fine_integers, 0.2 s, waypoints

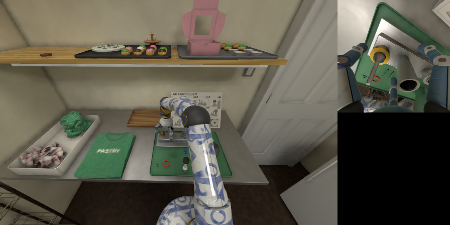R 621 56 90, -1 0 -100, -18 -98 0, 120, tips 0 -71 146, 58 33 146, -58 33 147. Base. Camera 26 137 721, 79 -13 -60, -16 -99 0
62119,5615,9040,31272,-2794,-116,11981,0,-7064,14577,5751,3335,14648,-5778,3310,14666,0,0,0

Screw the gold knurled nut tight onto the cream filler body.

62265,6413,9013,31284,-2820,-51,11862,0,-6764,14693,5777,3360,14643,-5812,3319,14661,-6,4,1
